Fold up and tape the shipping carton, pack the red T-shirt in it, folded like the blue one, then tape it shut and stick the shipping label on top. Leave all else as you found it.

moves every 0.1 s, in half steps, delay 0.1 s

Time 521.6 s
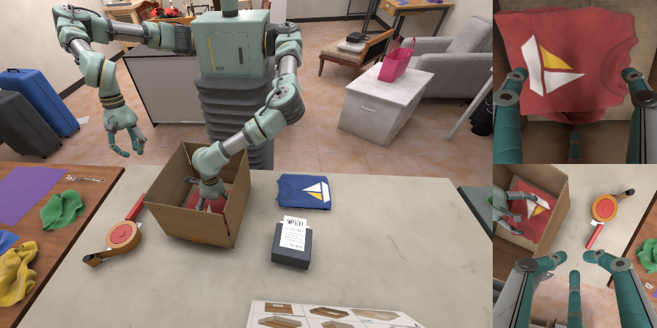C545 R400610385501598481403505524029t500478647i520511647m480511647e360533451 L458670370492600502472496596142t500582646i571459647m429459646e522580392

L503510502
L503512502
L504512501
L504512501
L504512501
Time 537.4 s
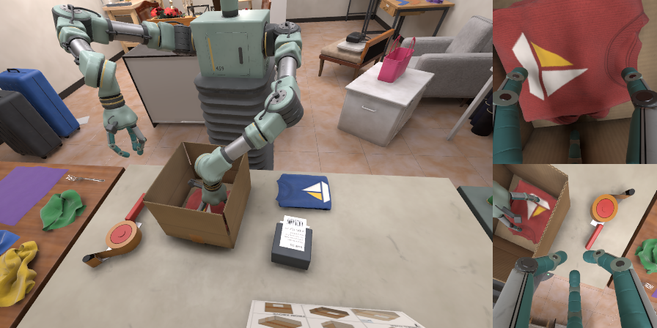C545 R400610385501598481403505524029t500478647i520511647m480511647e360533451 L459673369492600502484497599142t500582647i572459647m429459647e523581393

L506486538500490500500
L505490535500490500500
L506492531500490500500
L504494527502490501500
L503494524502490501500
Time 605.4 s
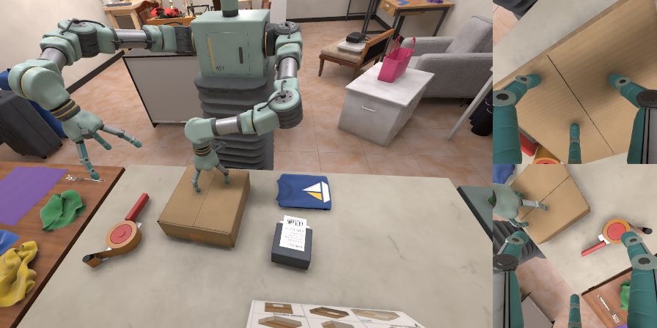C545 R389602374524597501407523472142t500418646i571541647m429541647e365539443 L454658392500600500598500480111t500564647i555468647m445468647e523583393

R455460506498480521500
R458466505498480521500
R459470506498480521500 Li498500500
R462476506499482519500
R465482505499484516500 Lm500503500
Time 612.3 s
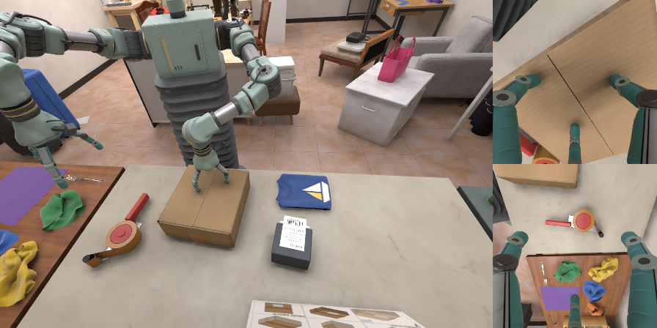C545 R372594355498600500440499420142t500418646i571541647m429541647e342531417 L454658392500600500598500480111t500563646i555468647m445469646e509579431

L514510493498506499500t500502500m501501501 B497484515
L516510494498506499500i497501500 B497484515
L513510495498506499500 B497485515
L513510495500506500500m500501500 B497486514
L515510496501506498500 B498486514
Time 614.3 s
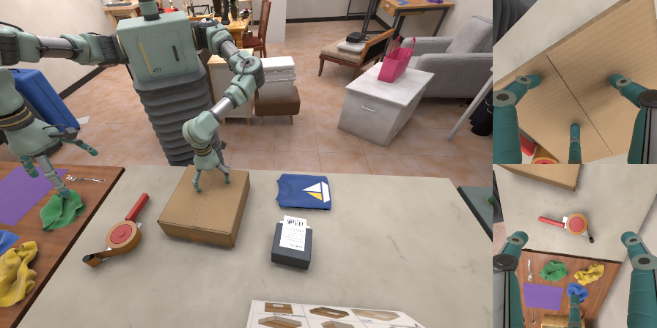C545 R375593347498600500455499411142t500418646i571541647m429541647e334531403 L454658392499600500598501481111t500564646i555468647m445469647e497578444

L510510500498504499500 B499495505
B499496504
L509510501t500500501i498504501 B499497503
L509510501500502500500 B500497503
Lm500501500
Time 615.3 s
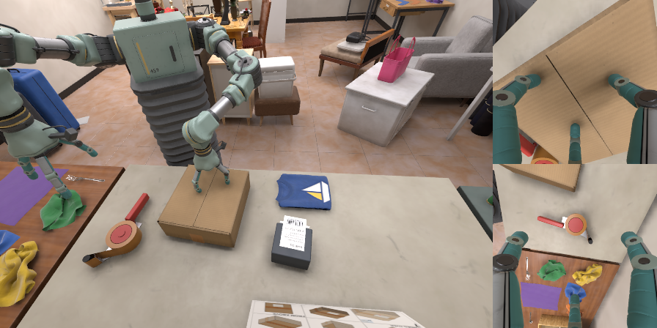C545 R375594346498600500457499410142t500418646i571541647m429541647e334531401 L454658392500600500598500481111t500563647i555468647m445469646e495578445

hold
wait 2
R502500504 Lm500501500
R503504502 Lm499500500
R503508502e509514497 Le497510498
R502512501e509520497 Le498512499
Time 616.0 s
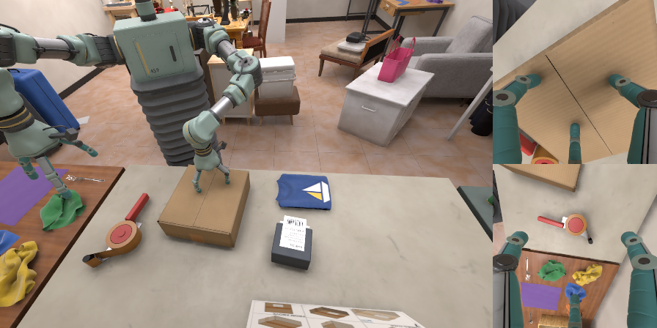C545 R375594346498600500457499410142t500418646i571541647m429541647e334531401 L454658392499600500598501481111t500563646i555468647m445469647e495578446

R501516503e508526498 Le501516498
R501520503e508528498 L507508505i497505501e501518498
R502524504e507532497 Le503518499
R503528502e508534496 Le503520499
R503532502e508538496 Lt500501501e503520499
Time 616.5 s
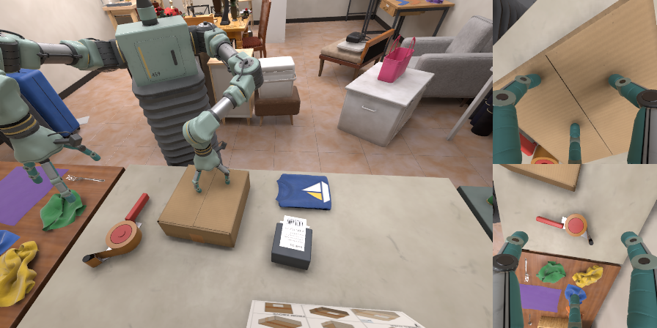C545 R375599346498600500457499410142t500418646i571541647m429541647e334537401 L454658392499600500598501481111t500563646i555468647m445469647e496580446

R502536504e509542497 Le503522499
R502540504e508548498 Le503522499
R502542504e508550498 Li497505500e503524499
R503544502e508552498 Lm499499500e503524499
R502546501e507554497 L508508503e502526501
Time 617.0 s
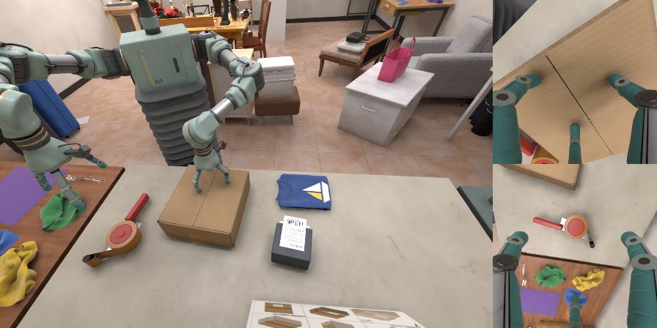C545 R375607346498600500457499410142t500418646i571541647m429541647e334544401 L454658392499600500598500481110t500563647i555468647m445469647e497582446

R501550503e507556497 Le502526501
R501552503e507558497 Li498504501e500526500
R501554503e507560497 Lt500502499e500526500
R503554502e508560496 Li498503501e500528500
R503554502e508558496 Le499526502
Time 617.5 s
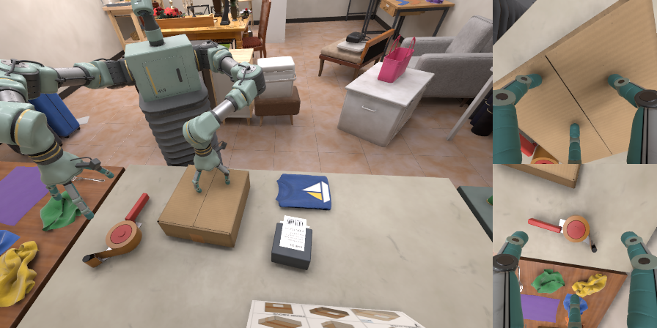C545 R375618346498600500457499410142t500418646i571541647m429541647e334555401 L455658392500600500598500481110t500563647i555470646m445468647e498586446

R502554504e505558496 Le499526502
R501556503e505560496 Le499526502
R501554503e505560496 Li498502501e499526502
R501552503e508558496 Le497526501
R502548504e508556498 Li499502501e496526502
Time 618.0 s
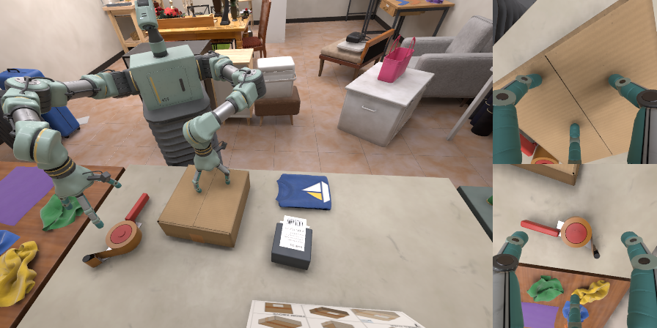C545 R375630346498600500457499410142t500418646i571541647m429541647e333567401 L455658392499600500598501481110t500563646i554469647m445468647e498590447

R502550504e508556498 Lt500502500e496528502
R503550502e509558497 Li499502501m500501499e496528502
R502550501e509556497 Le496528502
R502546501e507554497 Le496528502
R501544503e507552497 Li499501501m500500501e496528502
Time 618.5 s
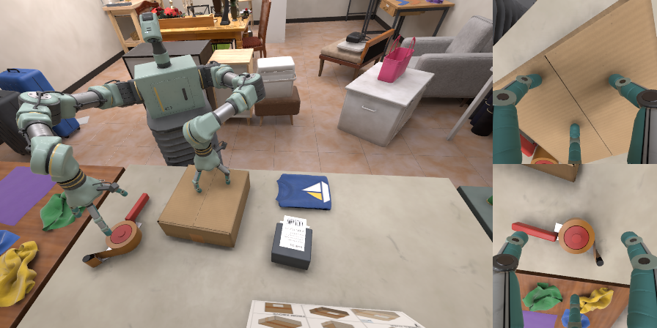C545 R375642346498600500457499410142t500418646i571541647m429541647e333578401 L455658391500600500598500481110t500563646i554469647m445468646e497594448

R502542504e507552497 Le495528504
R502540504e508552498 Le495528504
R502536504e508548498 L505510503i500501500e495528504
R501532503e508542498 Lt500501501e494524501
R501530503e508536498 Le494522501
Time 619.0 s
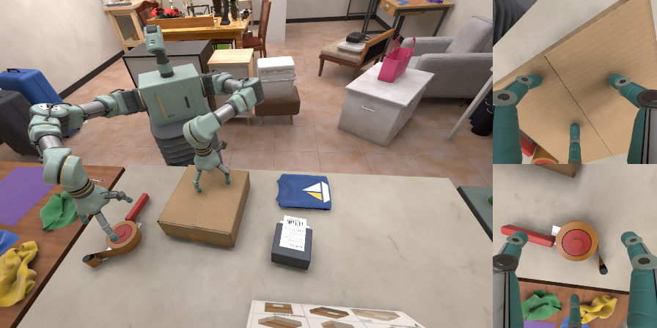C545 R375652346498600500457499410142t500418646i571541647m429541647e334590401 L455658392500600500598500481110t500564646i554469647m445468647e496599449

R502526501e507532497
R503522502e508528496 Le496520499
R503518502e508524496
R501514503e507520497 Li501501501
R501510503 Li501501500
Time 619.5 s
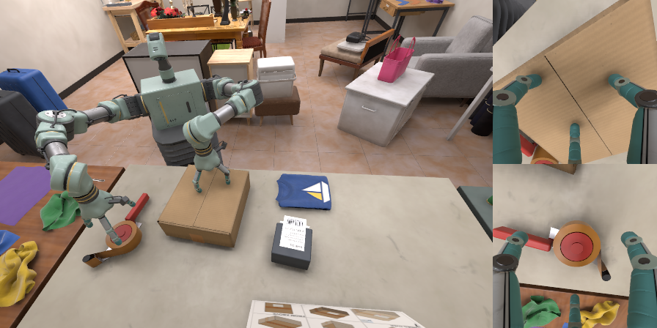C545 R375657346498600500457499410142t500418646i571541647m429541647e334594401 L455658392500600500598500481110t500563647i554469647m445468647e495600450

Lt500502499m500500499
hold
L504512505i501500500
hold
Lm500500501
L504512505
Lt500501500
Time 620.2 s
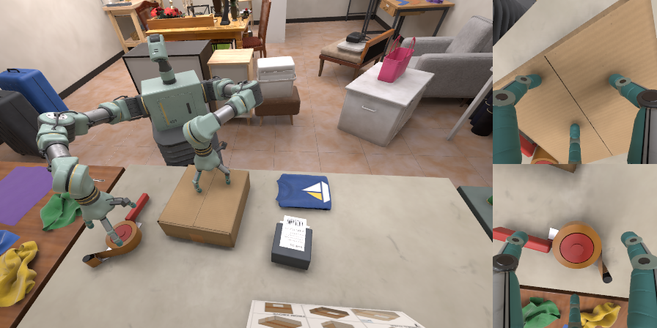C545 R375658346498600500457499410142t500418646i571541647m429541647e334595401 L455658392500600500598500481111t500564646i554469646m445468646e495601450

Li502500501
R501504503
R500512500
R497524498500498500500
R495534497499498497500
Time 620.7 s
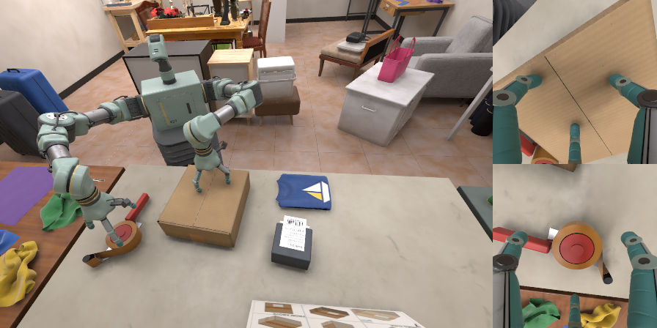C545 R375660346498600500457499410142t500418646i571541647m429541647e333596401 L455658392499600500598501481110t500564646i554469647m445468647e495601450

R495542497499498497500
R497548501499498497500
R499550502 Lt500500501i503500500
R501552503500498500500
R502552501
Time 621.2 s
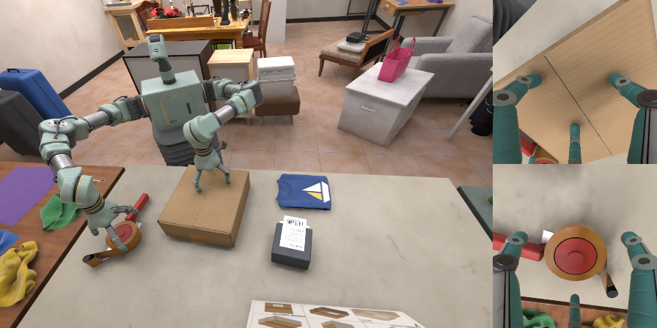C545 R374670345500600500458500409142t500418646i571541647m429541647e331601400 L455658392499600500598501481110t500564647i554469647m445468647e495601450

R503548502 Li503499500
R502538504
R501526503
hold
hold
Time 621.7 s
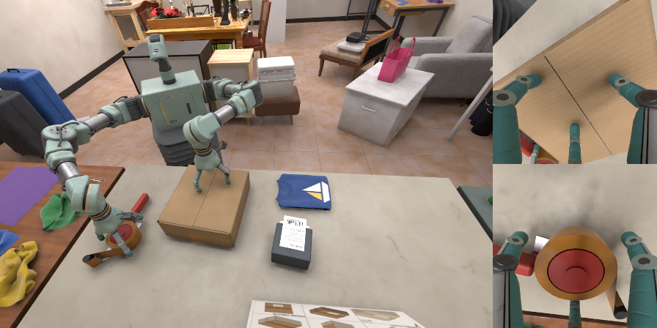C545 R374679345500600500459500409142t500418646i571541647m429541647e331607398 L455658392500600500598500481110t500564647i554469647m445468647e495601450

Li504499500
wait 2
Rt500506500i496497500m505497500 Lt500500499
hold
Rt500505500i496498500 Lm499500500
Rt500504500i497498500m504498500
Ri496498500m504498500
Rt500503500m504498500 Lt500499501
Rt500503500i497498500m504498500 Li505499500
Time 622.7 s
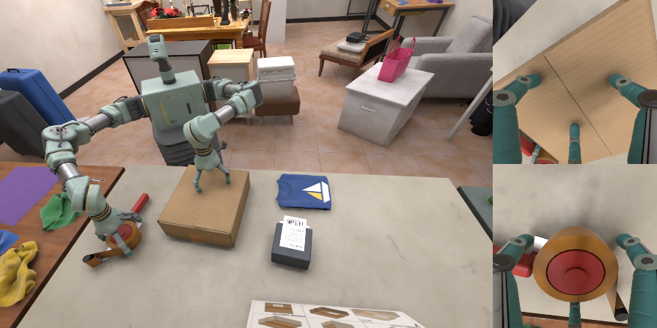C545 R374679345500600500459500409129t500427647i563536647m438536647e331607398 L455658392499600500598501481111t500564646i554468647m445468647e495601450

Rt500503500i497498500m504498500
Rt500503500i497498500m504498500
Rt500503500i497498500m504498500
Rt500503500i497498500m504498500
Rt500503500i497498500m504498500
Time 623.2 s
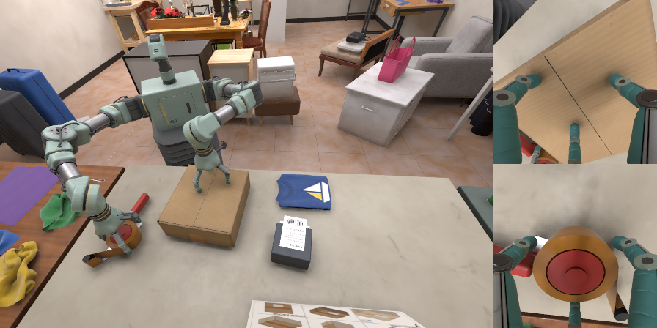C545 R374679345500600500459500409119t500431647i559534647m443533647e331607398 L455658391500600500598500481111t500564647i554468647m445468647e495601450

Rt500503500i497498500m504498500
Rt500503500i497498500m504497500
Rt500503500i497498500m504497500
Rt500503500i496498500m504497500 Lm499500499
Rt500503500m499500500
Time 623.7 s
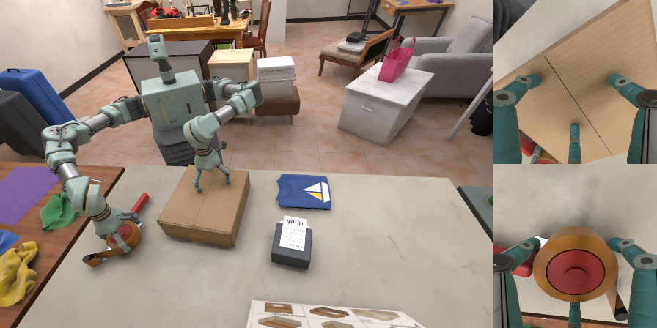C545 R374679345500600500459500409108t500437647i554531647m448530647e331607398 L455658391500600500598500481111t500564647i554468647m445468647e495601450

Rt500504500i496498500m499500500
Rt500504500i500501500 Li506499499
Rt500504500i501501500 Lt500499500i506499500m500500501
Rt500503500
Rt500503500 Li505499500
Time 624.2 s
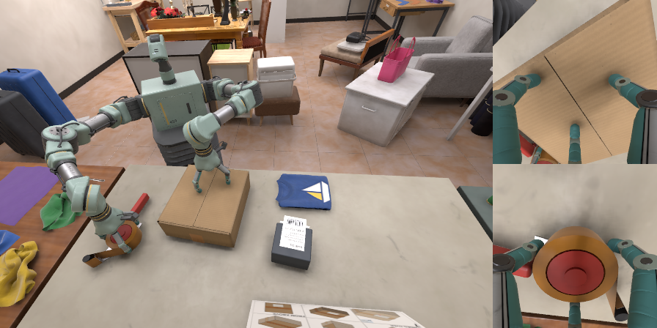C545 R374679345500600500459500409105t500441647i554531647m447531647e331607398 L455658391500600500598500481112t500563647i556468646m445468646e495601450

Rt500505500i491495500m510494500
Rt500517499i475486498m525486498 Lm501501501
Rt500528496i462478493m539478492 Li504499500
Rt500530495i461478492m540477491
Ri462478492
Li503499500
Rm538477491 Lm501501500
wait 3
Li502500500
Lm501501500
R501494503
R501492503 Lt500499501
R501488503
